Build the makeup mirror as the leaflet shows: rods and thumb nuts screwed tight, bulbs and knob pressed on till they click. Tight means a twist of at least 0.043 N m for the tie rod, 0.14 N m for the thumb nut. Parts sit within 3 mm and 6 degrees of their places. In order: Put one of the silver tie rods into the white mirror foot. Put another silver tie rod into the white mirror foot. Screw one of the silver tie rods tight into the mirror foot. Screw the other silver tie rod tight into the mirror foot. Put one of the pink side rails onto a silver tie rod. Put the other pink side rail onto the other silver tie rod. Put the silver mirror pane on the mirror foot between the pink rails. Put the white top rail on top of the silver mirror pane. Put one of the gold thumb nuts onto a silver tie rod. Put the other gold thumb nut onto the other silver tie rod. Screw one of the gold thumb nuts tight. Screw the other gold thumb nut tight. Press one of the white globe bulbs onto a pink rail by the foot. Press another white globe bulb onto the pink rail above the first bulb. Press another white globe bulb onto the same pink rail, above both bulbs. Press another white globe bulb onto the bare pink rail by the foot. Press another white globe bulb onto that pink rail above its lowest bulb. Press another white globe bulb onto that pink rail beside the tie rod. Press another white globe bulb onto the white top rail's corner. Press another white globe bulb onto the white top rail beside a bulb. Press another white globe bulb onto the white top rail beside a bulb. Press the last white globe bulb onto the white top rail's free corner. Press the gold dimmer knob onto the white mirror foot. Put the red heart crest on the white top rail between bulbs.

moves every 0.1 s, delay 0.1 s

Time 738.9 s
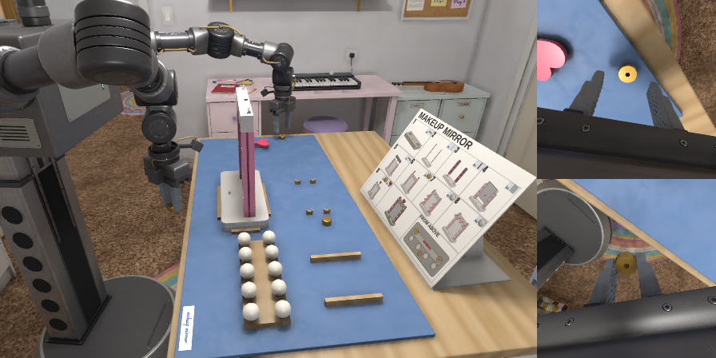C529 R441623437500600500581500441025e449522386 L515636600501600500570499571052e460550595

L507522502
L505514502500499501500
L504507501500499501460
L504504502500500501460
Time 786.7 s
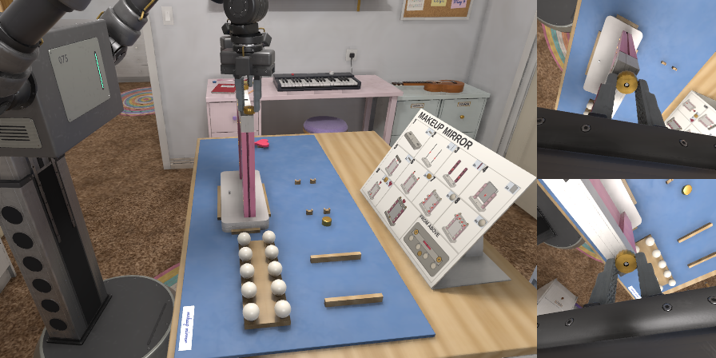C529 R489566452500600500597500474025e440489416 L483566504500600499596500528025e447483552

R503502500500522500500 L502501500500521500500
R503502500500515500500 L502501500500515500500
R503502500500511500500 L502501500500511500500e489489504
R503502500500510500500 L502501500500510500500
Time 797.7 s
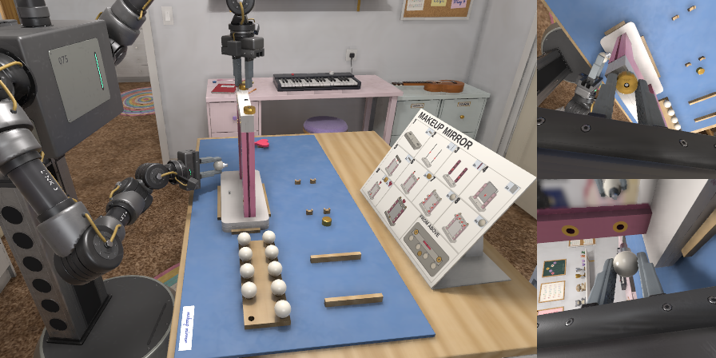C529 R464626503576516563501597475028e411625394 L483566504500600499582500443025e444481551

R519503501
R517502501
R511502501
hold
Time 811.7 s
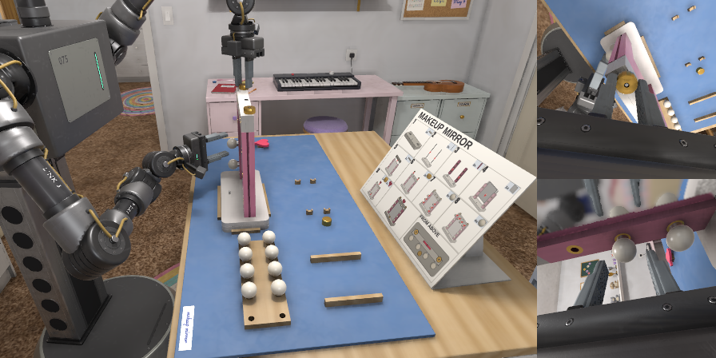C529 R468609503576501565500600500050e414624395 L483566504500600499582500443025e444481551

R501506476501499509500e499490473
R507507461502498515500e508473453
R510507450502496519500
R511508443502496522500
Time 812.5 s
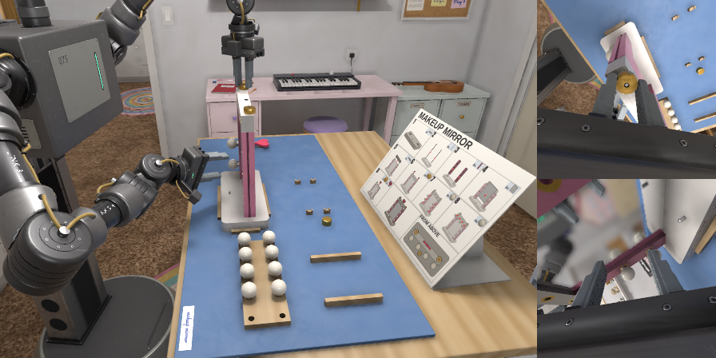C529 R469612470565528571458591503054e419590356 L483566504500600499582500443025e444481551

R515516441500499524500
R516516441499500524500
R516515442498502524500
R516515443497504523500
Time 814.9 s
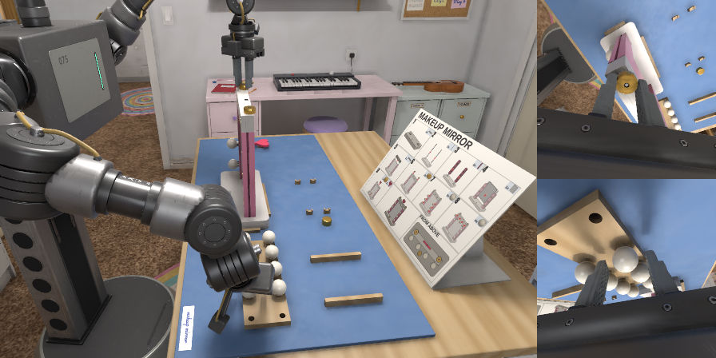C529 R490637384508582556401500514041e429555351 L483566504500600499582500443025e444481551

R503505499500500500466
hold
hold
R502504499
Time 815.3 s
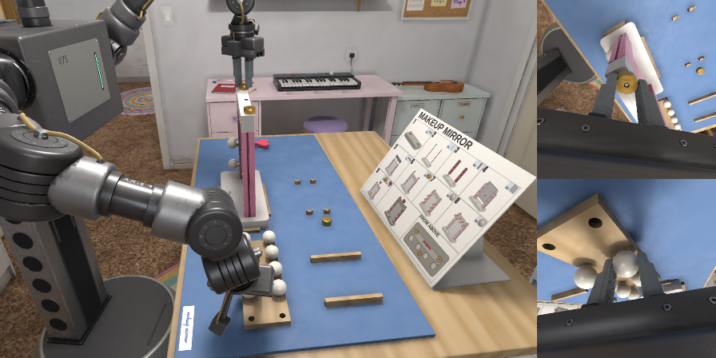C529 R490638384508582556401500514028e429556352 L483566504500600499582500443025e444481551

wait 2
R502492498
R502479499500500500500
R501466506501500498500
R498463516502499495500
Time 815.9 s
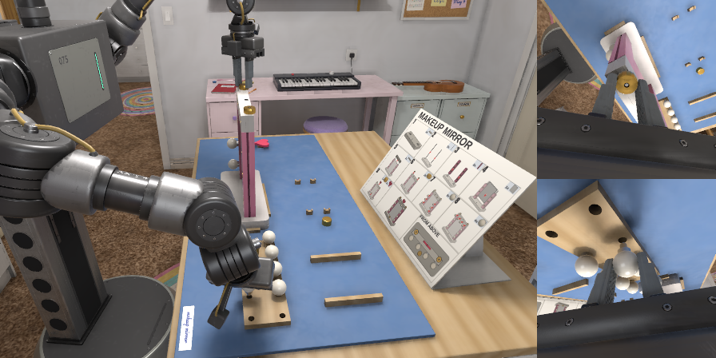C529 R490632385509582556401501515028e428553351 L483566504500600499582500443025e444481551

R495470533504498488500
R492480548506498482500e454501468
R490484556507498479500
R488485560508497478500
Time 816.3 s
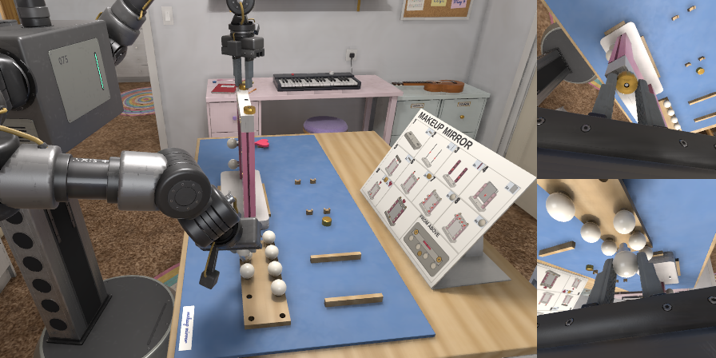C529 R487620400523576561403519513028e418551342 L483566504500600499582500443025e444481551

R489486560507497478500
R489486561507497478500
R488485561507498478500
R487485561507498478500e495517500
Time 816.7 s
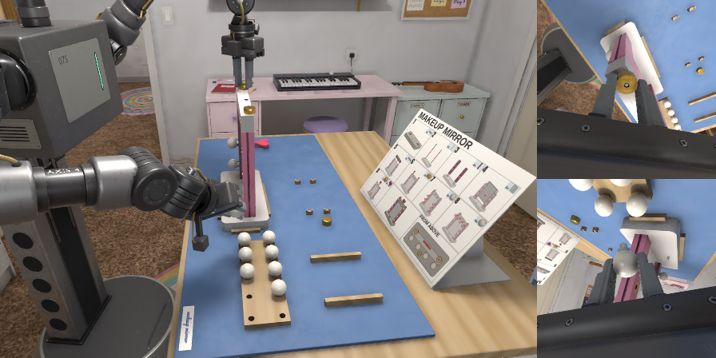C529 R482614425542560568413547512028e410557338 L483566504500600499582500443025e444481551

R487486560506499478500e503520506
R487486560505500478500
R487486559504501478500
R487484558503503478500
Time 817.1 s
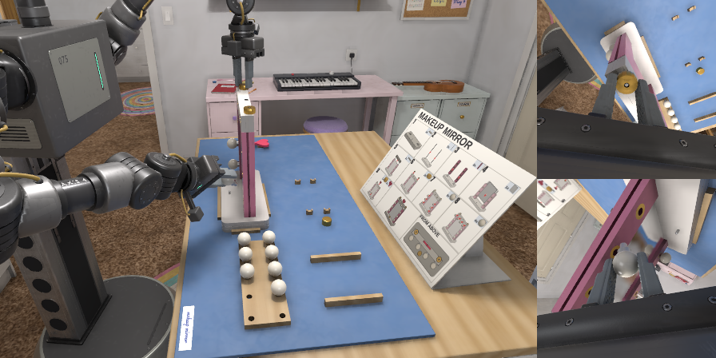C529 R475607449556539573431571515028e413566341 L483566504500600499582500443025e444481551

R487484558503504478500
R487485559502505477500
R488486559502505477500e498592566
R488486558502506477500
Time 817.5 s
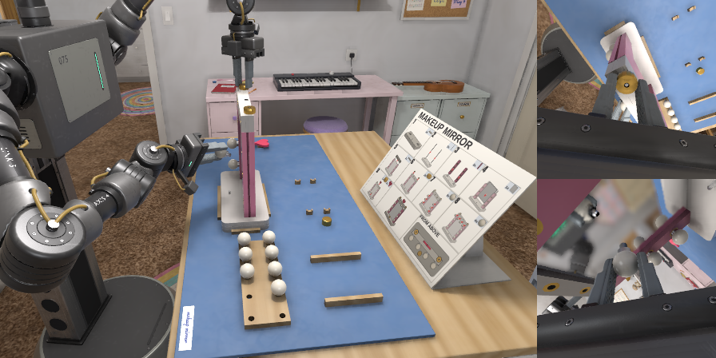C529 R469599474569517570457588521028e419590356 L483566504500600499582500443025e444481551

R488486556502506478500
R489487553501506479500
R495489546501505481500e472551577
R503493536501504486500e484528557
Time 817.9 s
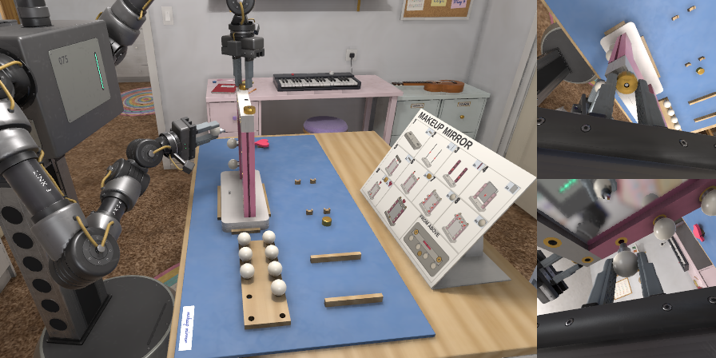C529 R463593496575494566487596524028e413622387 L483566504500600499582500443025e444481551

R513497523501502492500
R519501511
R520502504500500499500
R517503502
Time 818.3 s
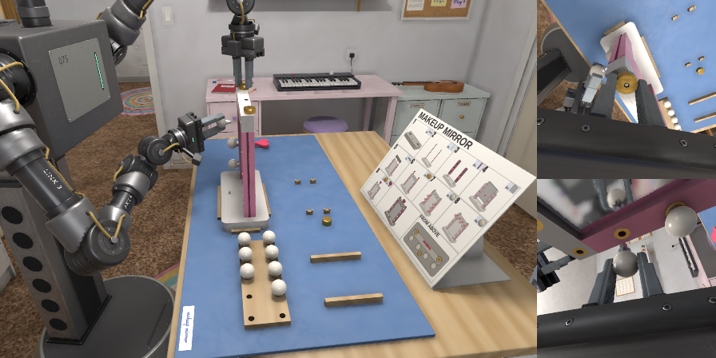C529 R468591504576485563497597526028e412627401 L483566504500600499582500443025e444481551

R511502501
hold
R503502500
hold
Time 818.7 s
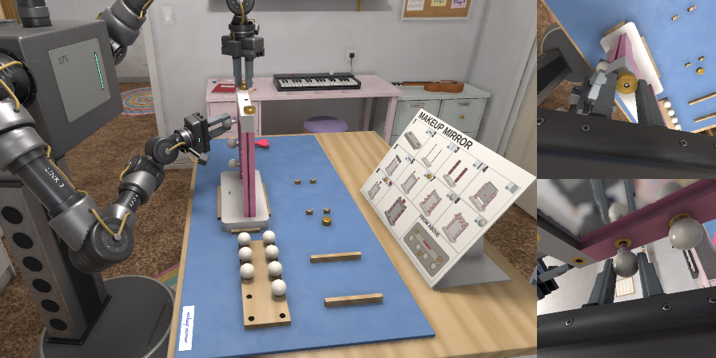C529 R471591504576485563498597526028e415625401 L483566504500600499582500443025e444481551

hold
R503502500
R505502501
R506502501
R507502501
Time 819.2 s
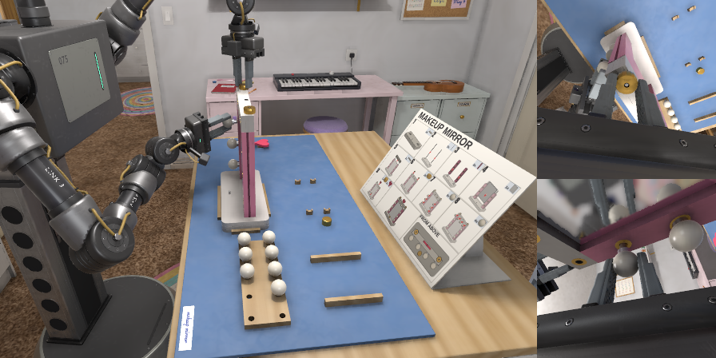C529 R472591504576485563498597526028e416624401 L483566504500600499582500443025e444481551

R508502500
R508502500
R506503500
hold
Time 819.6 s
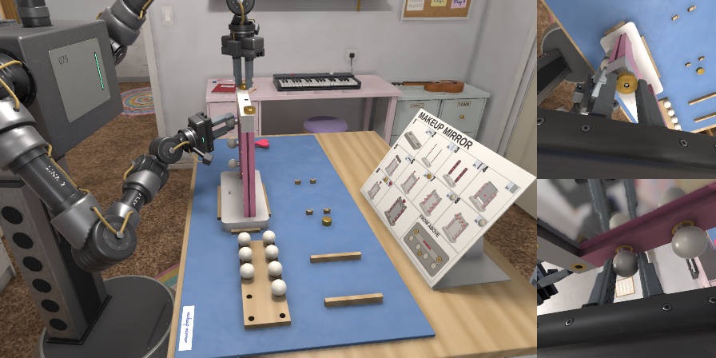C529 R474591505576485563498597526028e417623401 L483566504500600499582500443025e444481551

R504503500
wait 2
R503503500500500500522
hold
R502503500
R500503500
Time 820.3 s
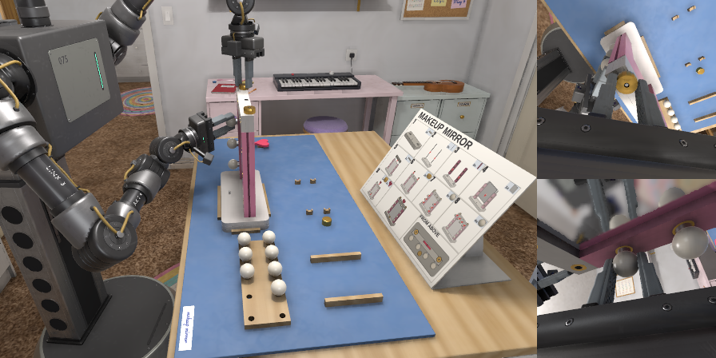C529 R474591505576485563497597526032e417623401 L483566504500600499582500443025e444481551

R491502499
R483501498
R479501498e481514506
R482502496500500501504e482512505
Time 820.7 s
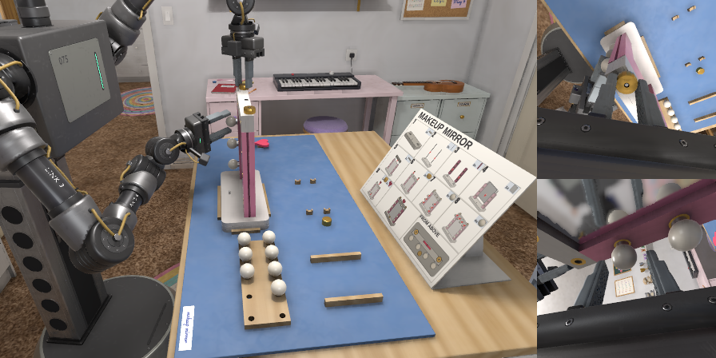C529 R470591504576485563497597526050e414625401 L483566504500600499582500443025e444481551

R492506486500500505500e486506492
R502511474500499509500e493497475
R507516458501498515500e499483452
R509519446501497520500e503467433
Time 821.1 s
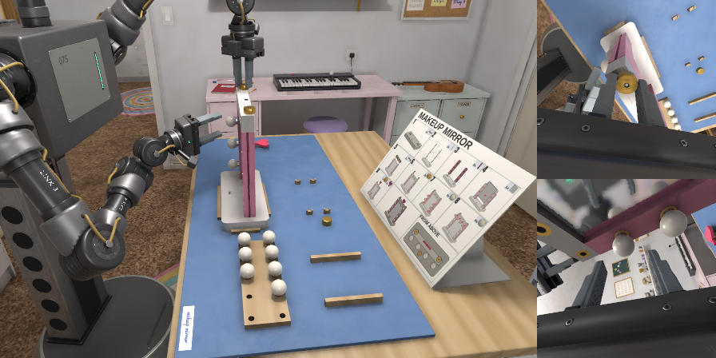C529 R466592498577490564491596526054e412625395 L483566504500600499582500443025e444481551

R509521440501497522500e504450422
R509523439501497522500e502436421
R508524439501497523500e495427426
R507524438501497523500e485425434
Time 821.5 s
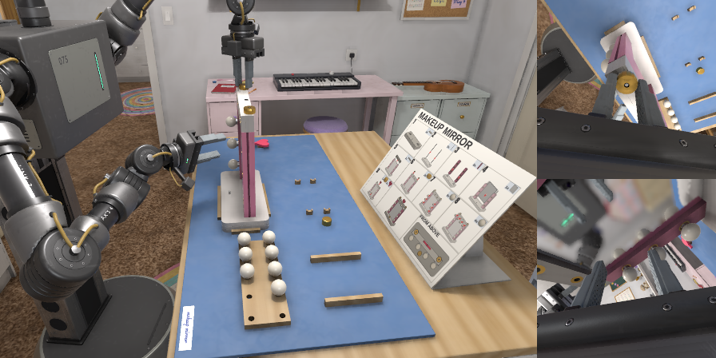C529 R468600475574511566463589526054e415605364 L483566504500600499582500443025e444481551

R508523439501498523500
R512523438501499524500
R518523440500500524500
R524523442498501524500
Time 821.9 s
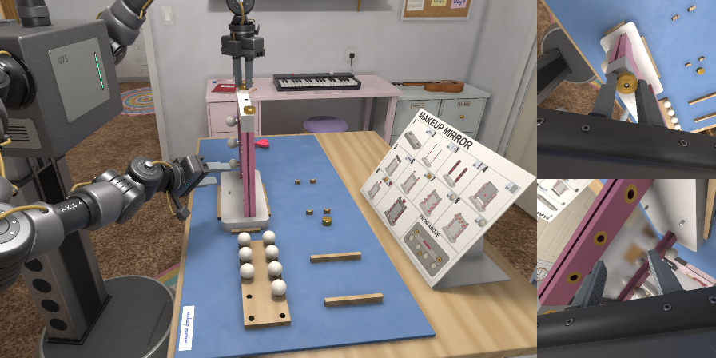C529 R472609449566532568436572527054e408577342 L483566504500600499582500443025e444481551

R529521443497503524500
R532520444497505523500
R534520446497506522500e504475497
R534520446496506522500
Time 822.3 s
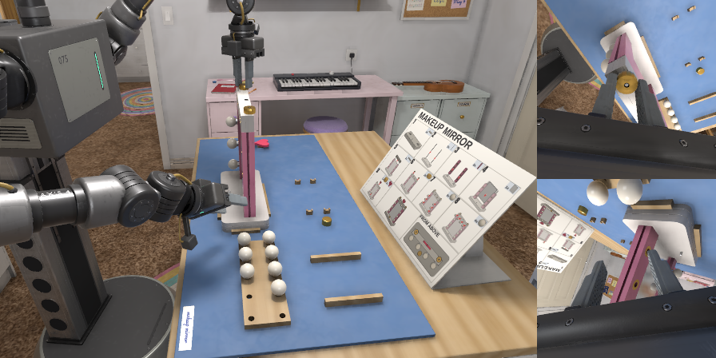C529 R482617426554554565417548529054e406564337 L483566504500600499582500443025e444481551

R533519446496505522500
R532519446496506523500
R531519448496506522500
R530518450496505521500
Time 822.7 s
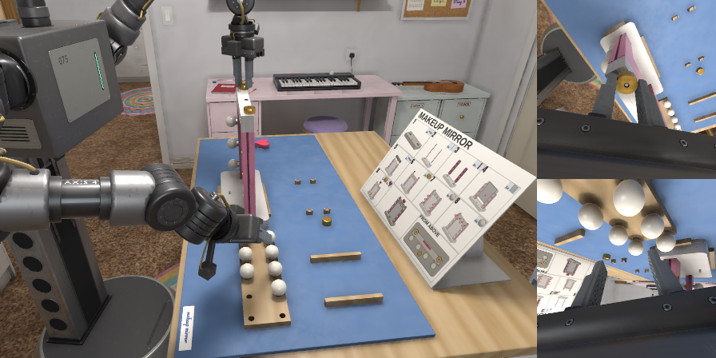C529 R495624403539571558409522534054e415558341 L483566504500600499582500443025e444481551

R524515460497504517500
R519511472498503512500
R511508485498502506500
R506506494
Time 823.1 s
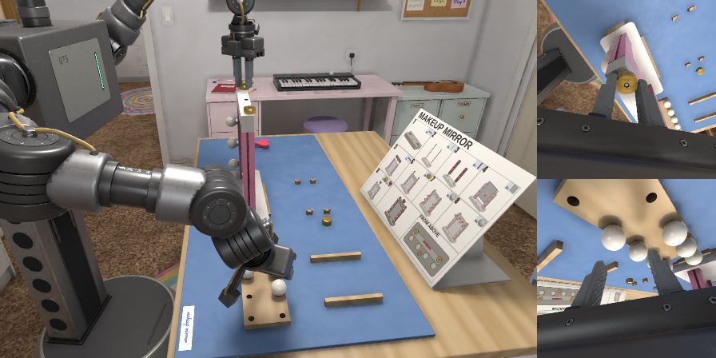C529 R504629387524581554408501540054e430555352 L483566504500600499582500443025e444481551

hold
hold
hold
hold
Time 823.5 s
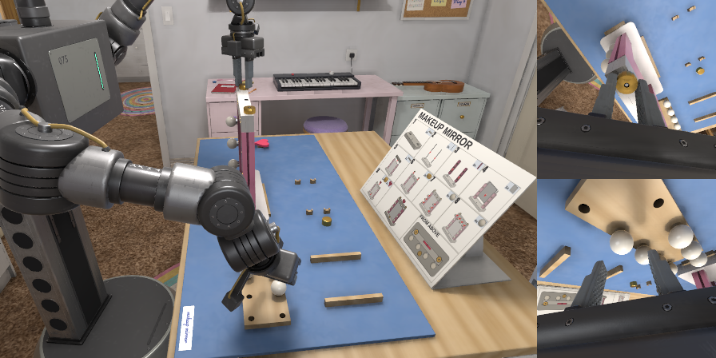C529 R505630385523582553408500540054e431555354 L483566504500600499582500443025e444481551

hold
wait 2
R504512499500500501494
R505521499
R505525500
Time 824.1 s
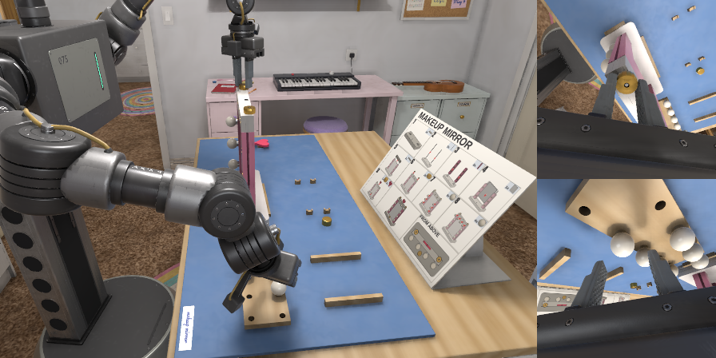C529 R505632385523582552408500540052e432555354 L483566504500600499582500443025e444481551

R504521499500499500460
R504514499500499500460
R504508499500500500466
hold
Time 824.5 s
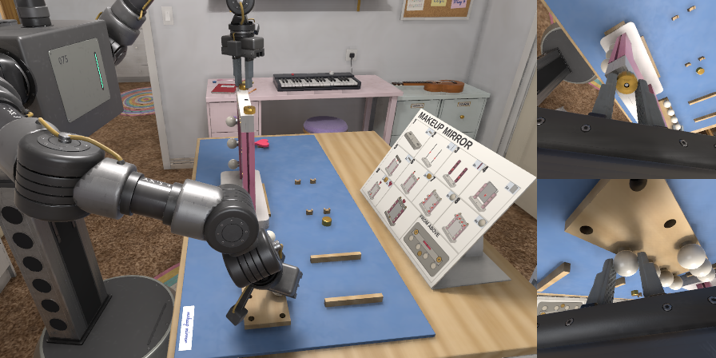C529 R506638386523582553408500539029e434560357 L483566504500600499582500443025e444481551

hold
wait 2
R503494499
R502482500500500500500
R501469506500498497500e477475476
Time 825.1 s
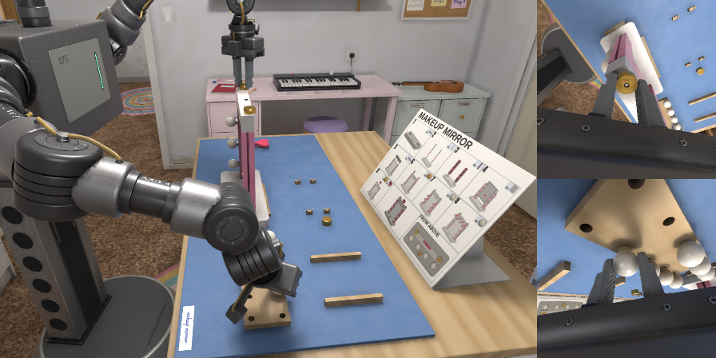C529 R506636386523582553408500540029e434559357 L483566504500600499582500443025e444481551

R497466513500495492500
R492474526499491485500
R489485537499487478500
R486492544500485473500
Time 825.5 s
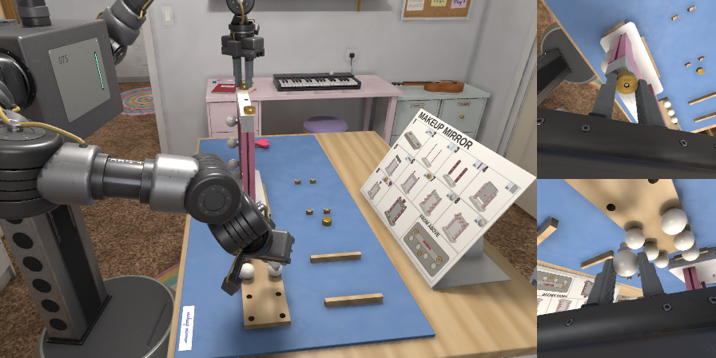C529 R503624393530579554406515531029e427553349 L483566504500600499582500443025e444481551

R485493544500485472500
R483496544499486472500
R481498545497487472500
R478502544496488471500e474513487
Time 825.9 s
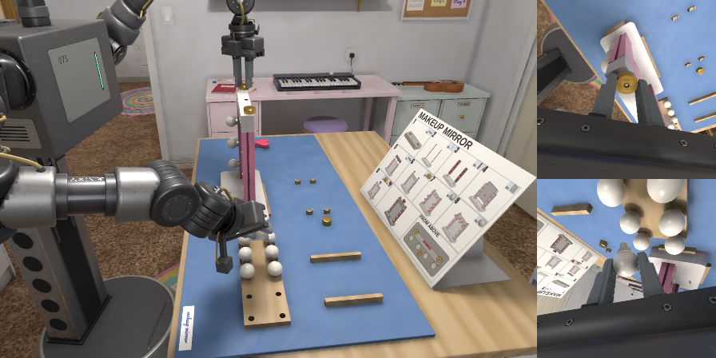C529 R496620412547564560415552511029e415558341 L483566504500600499582500443025e444481551

R477504540494490471500
R474508539493491470500
R472510537492493470500
R471512537492493470500
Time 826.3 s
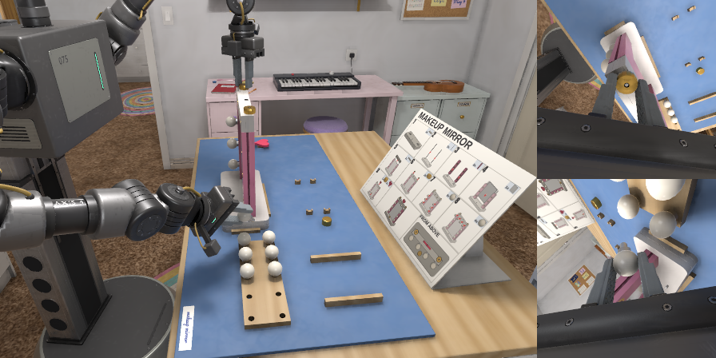C529 R485622428562547563443582495029e408566339 L483566504500600499582500443025e444481551

R472511537492494470500
R473510535492494471500
R474510531492495472500
R484509527493496476500
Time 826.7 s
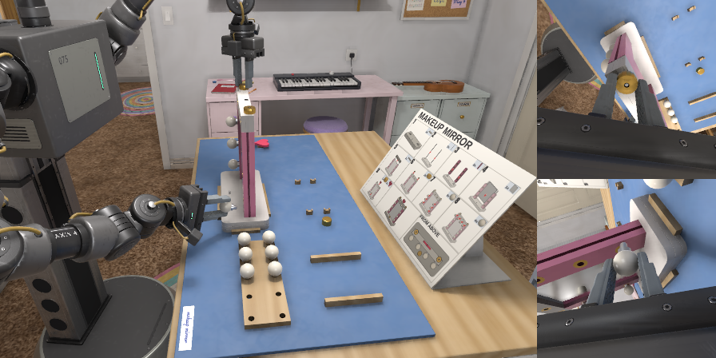C529 R473625443571527565481596481029e404583342 L483566504500600499582500443025e444481551

R496508522495497482500e498529516
R509506515497498490500e505514511
R516504507
R518503503
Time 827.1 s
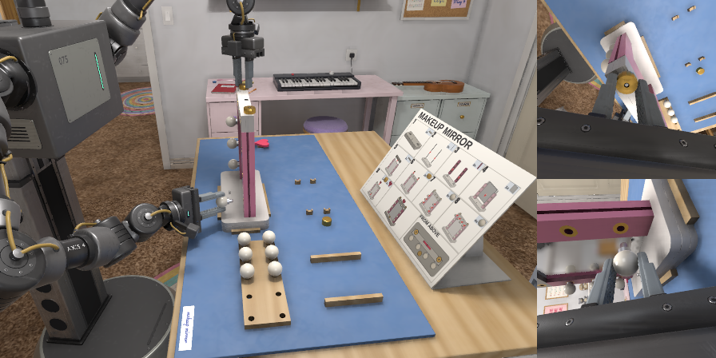C529 R472626450574515566503597474029e404595349 L483566504500600499582500443025e444481551

R515502502
R510502502500500500500
hold
R502502500
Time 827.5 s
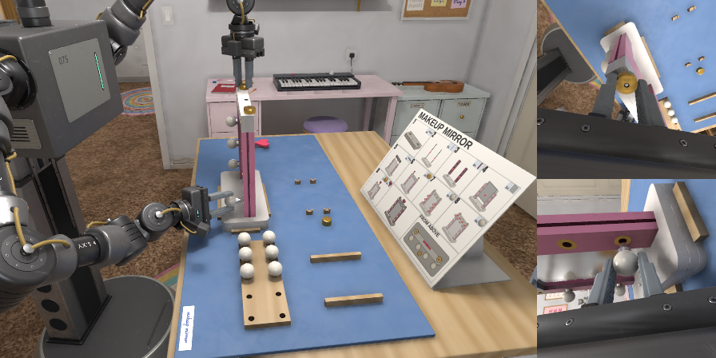C529 R476626451574515566503597474029e407595350 L483566504500600499582500443025e444481551

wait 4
R501502501
hold
hold
R501502500
hold
hold
R503502500
R505502500
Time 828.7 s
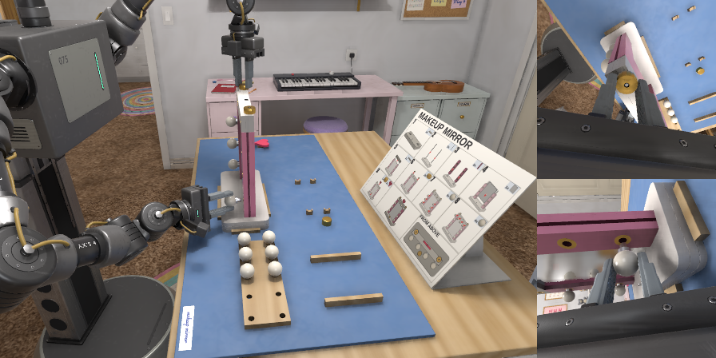C529 R476626451574515566503597474029e407595351 L483566504500600499582500443025e444481551

R506502500
R506502500
R507502500
R507502501
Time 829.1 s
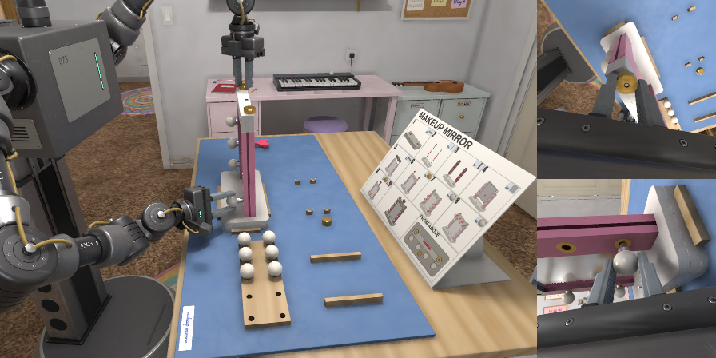C529 R478627451574515566503597474029e408595351 L483566504500600499582500443025e444481551

R507502501
R507502500
R506502500
hold
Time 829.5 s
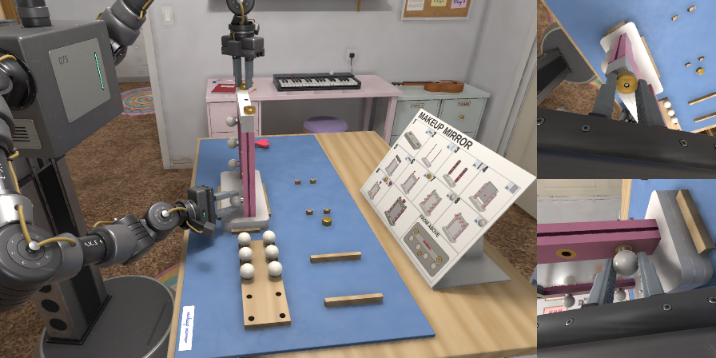C529 R480626452574515566504597475029e409595352 L483566504500600499582500443025e444481551

hold
R503503500500500500521
hold
R502503501
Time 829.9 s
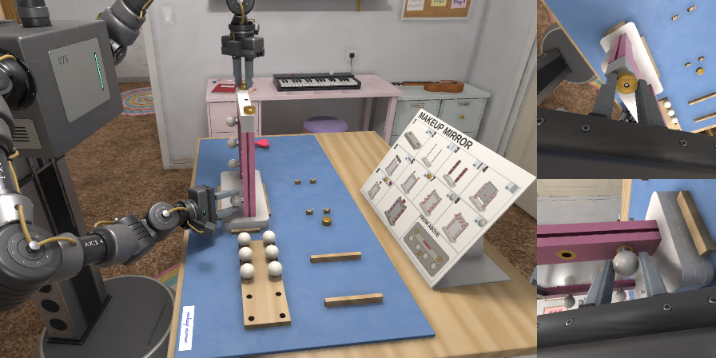C529 R480626452574515566504597475040e409595352 L483566504500600499582500443025e444481551

R499502501
R491501499
R483501497
R479502496
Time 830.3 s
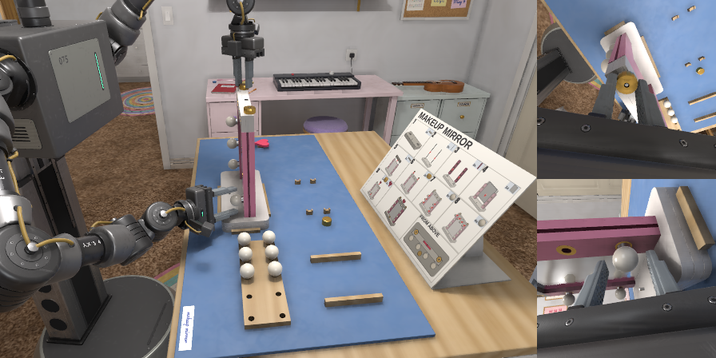C529 R478626452574515566504597474050e408595351 L483566504500600499582500443025e444481551

R480502496500500501504
R491500491501500507500e491486486
R502498485502499514500
R512496477502498522500
